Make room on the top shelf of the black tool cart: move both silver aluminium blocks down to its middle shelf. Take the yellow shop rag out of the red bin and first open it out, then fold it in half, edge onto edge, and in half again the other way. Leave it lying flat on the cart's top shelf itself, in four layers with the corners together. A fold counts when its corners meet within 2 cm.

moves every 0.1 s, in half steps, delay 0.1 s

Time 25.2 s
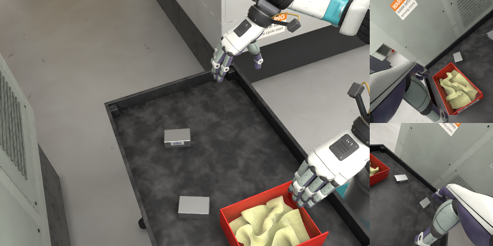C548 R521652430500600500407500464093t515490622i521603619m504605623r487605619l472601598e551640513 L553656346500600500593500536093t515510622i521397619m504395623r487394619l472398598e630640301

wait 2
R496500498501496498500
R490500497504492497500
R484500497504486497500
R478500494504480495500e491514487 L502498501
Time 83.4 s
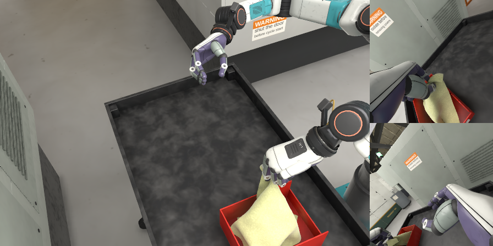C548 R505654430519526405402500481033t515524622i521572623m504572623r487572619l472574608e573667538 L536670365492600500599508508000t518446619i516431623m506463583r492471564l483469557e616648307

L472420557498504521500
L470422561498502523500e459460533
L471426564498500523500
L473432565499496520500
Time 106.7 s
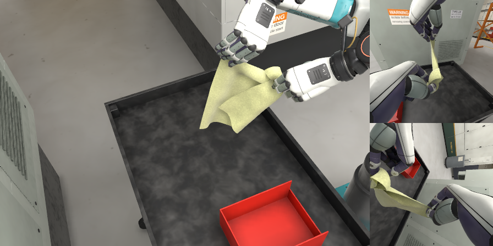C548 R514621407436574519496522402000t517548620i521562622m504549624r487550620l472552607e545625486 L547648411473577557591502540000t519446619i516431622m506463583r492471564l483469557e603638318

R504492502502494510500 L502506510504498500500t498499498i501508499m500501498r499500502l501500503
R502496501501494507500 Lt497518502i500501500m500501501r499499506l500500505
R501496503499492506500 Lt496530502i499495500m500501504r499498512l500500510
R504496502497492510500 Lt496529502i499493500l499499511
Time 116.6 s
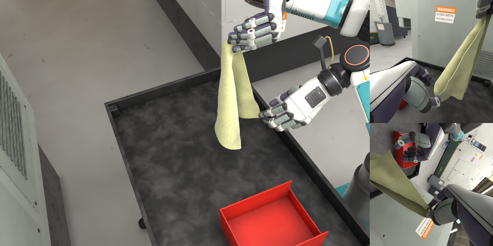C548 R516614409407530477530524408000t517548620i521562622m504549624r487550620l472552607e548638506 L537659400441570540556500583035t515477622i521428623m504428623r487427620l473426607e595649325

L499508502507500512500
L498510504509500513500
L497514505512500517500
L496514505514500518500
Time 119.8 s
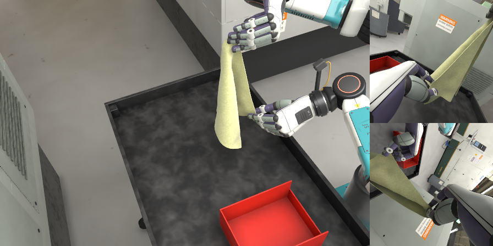C548 R516614409407530478530524408000t517548620i521562622m504549624r487550620l472552607e548638506 L531667404425544550556500583001t516458623i521435623m504449625r487452620l472447607e597664324

L503498499t502481491i499510498m501509496l500501500
R504498500 Lt502477488i499512497m501510495
L501500498t501479489
hold
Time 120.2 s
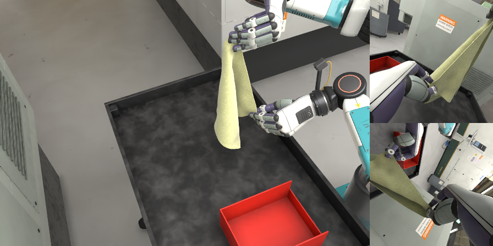C548 R516614409407530478530524408000t517548620i521562622m504549624r487550620l472552607e548638506 L531667404425544550556500583000t518453621i521439622m503451624r487449620l472448607e597664324

hold
L500498500
hold
hold
hold
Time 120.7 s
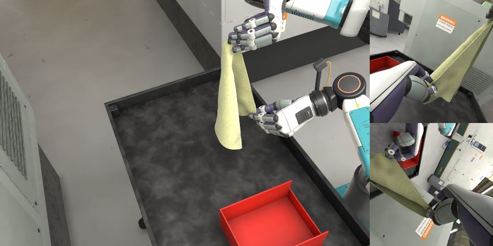C548 R516614409407530477530524408000t517548620i521562622m504549624r487550620l472552607e548638506 L531667404425544550556500583000t518453621i521438622m503451623r487449620l472448607e597664324

hold
hold
R502498501
hold
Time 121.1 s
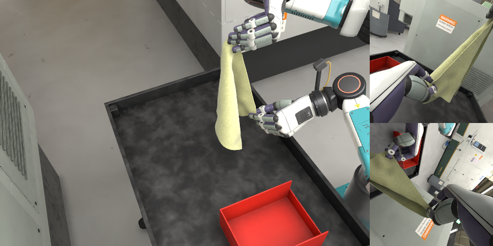C548 R516614409407530477530524408000t517548620i521562622m504549624r487550620l472552607e548638506 L531667404425544550556500583000t518453621i521438622m503451623r487449620l472448607e597664324

hold
hold
hold
hold
hold
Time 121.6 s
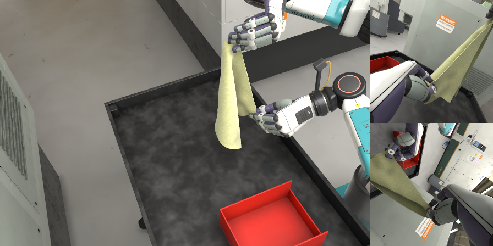C548 R516614409407530477530524408000t517548620i521562622m504549624r487550620l472552607e548638506 L531667404425544550556500583000t518453621i521438622m503451623r487449620l472448607e597664324

hold
R487506498495502496500 L493494492494502499500
R472514498488506488500 L485490481487506500500
R460522496482512482500 L477486473481508502500
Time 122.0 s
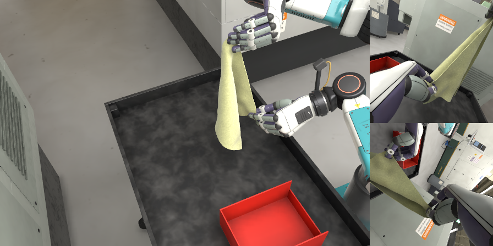C548 R514615408408532478529520407000t517548620i521562622m504549624r487550620l472552607e548640506 L530666403426546550557503582000t518452621i521438622m503451623r487449620l472448607e598662323

R453526495481514480500 L474482472477510502500
R444530495478514476500e498524499 L469478467472512502500e521460475
R437532496473516473500 L465476463470512503500e524458474
R436534498471518473500 L465476463468512502500e519462478
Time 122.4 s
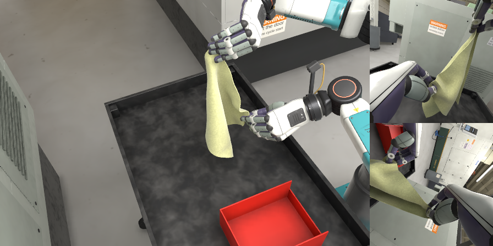C548 R503622407412544481521500402000t517548620i521562622m504549624r487550620l472552607e547645505 L523662396429554546563519575000t518452621i521438622m503451623r487449620l472448607e603655317

R439534497473518473500 L465478463467510499500t500483491e514464485
R439532497473518473500 L465478463468508498500e511464492
R443528499473520473500 L464476465469504496500e506462496
R448528501473520473500 L465480467470502494500e501462503
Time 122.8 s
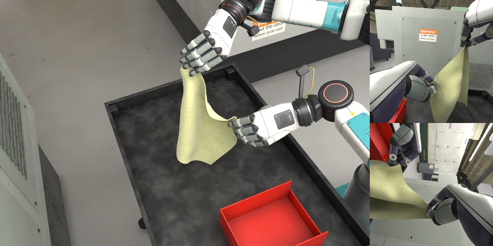C548 R489630407421559482504477403000t517548620i521562622m504549624r487550620l472552607e545651502 L515658387433565536568536563000t518452621i521438622m503451623r487449620l472448607e605646315

R447528503473518473500 L463482471470500492500e493466510
R448526506474518472500 L463480471470498492500e488466516
R451526505474518472500 L463482471471496490500e486462520
R455526505474518472500 L463482471469494490500e484462523
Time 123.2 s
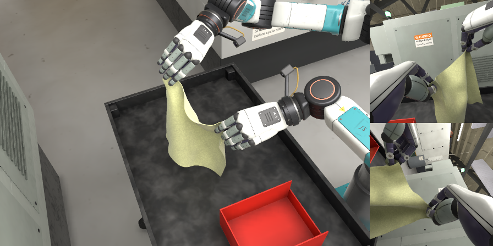C548 R478637407433571480483459410000t517548620i521562622m504549624r487550620l472552607e544656499 L507655380437575519571545554000t518452621i521438622m503451623r487449620l472448607e603638318

R456524508473520473500 L464482473469492490500e479466530
R455522509473520473500 L463482475469490490500e480466532
R456524508474518472500 L463486475470490488500e478466536
R461522508477518473500 L465484476474490490500
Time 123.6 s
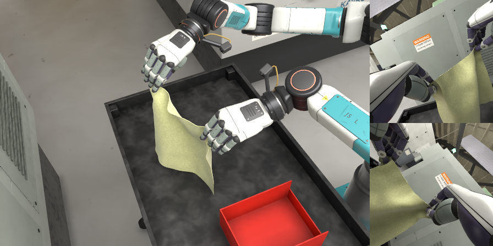C548 R468643409446580473461448424000t517548620i521562622m504549624r487550620l472552607e544659496 L499652373444583497572551547000t518452621i521438622m503451623r487449620l472448607e598631325

R467520508480516477500 L469486481476490490500
R472514507482512482500 L475490483479490492500
R479512507486510484500 L480490486483492494500
R487506505488508488500 L487492489487496494500
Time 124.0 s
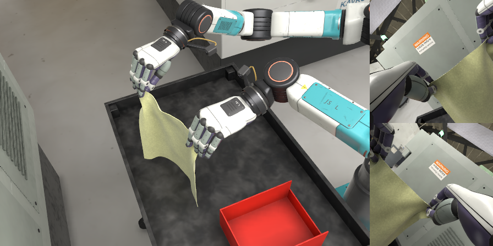C548 R461647410457584466444446437000t517548620i521562622m504549624r487550620l472552607e543661493 L492649368451585479573553544000t518452621i521438622m503451623r487449620l472448607e594627332

R490506502493506492500 L490496493493496496500
R494504504497504496500 L494498499496498500500
hold
hold
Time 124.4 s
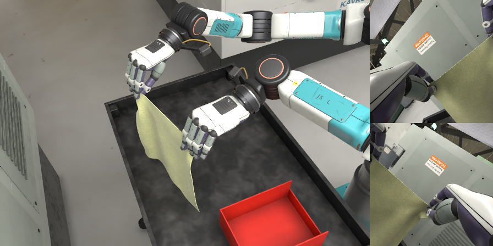C548 R459649410461584463439446442000t517548620i521562622m504549624r487550620l472552607e543661492 L490649367454584473573554542000t518452621i521438622m503452623r487449620l472448607e593626334

R500498500
R500498500
R501498498
hold
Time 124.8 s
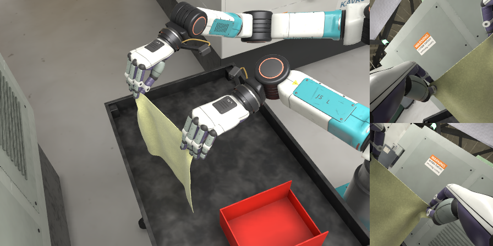C548 R459648410460584464439446442000t517549620i521562622m504549624r487550620l472552607e543661492 L490649367453584473573554542000t518452621i521438622m503452623r487449620l472448607e593626334

hold
hold
hold
hold
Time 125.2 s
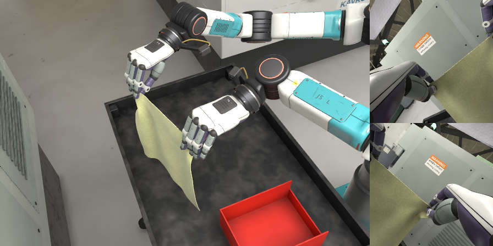C548 R459648410460584464439446442000t517549620i521562622m504549624r487550620l472552607e543661492 L490649367453584473573554542000t518452621i521438622m503452623r487449620l472448607e593626334

hold
hold
hold
hold
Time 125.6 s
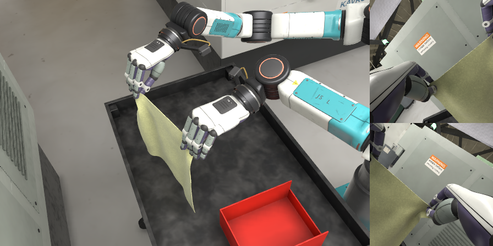C548 R459648410460584464439446442000t517549620i521562622m504549624r487550620l472552607e543661492 L490649366453584473573554542000t518452621i521438622m503452623r487449620l472448607e593626334

hold
hold
hold
hold
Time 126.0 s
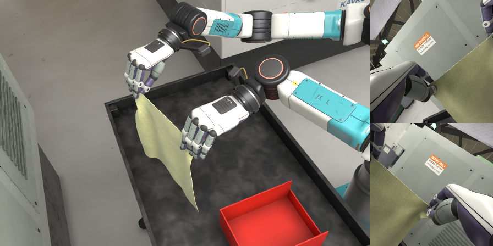C548 R459648411460584464439446442000t517549620i521562622m504549624r487550620l472552607e543661493 L490649367453584473573554542000t518452621i521438622m503452623r487449620l472448607e593626334

R505512503 L505512503501500498500
R511528505501500498500 L511526505
R515540510 L515538510502500496500e501510494
R521546512502500496500 L521546512e501510494
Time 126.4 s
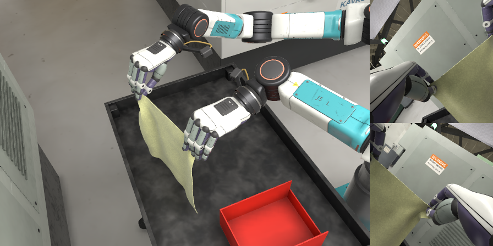C548 R461653411461585464438447442000t517549620i521562622m504549624r487550620l472552607e544665495 L492653368454585474574553543000t518452621i521438622m503452623r487449620l472448607e593628333

R525548517503500495500 L525550517502500496500
R526550519 L528550520503500495500
R531550524504500495500 L531548524504500493500
R536550527505500494500 L534550526504500493500
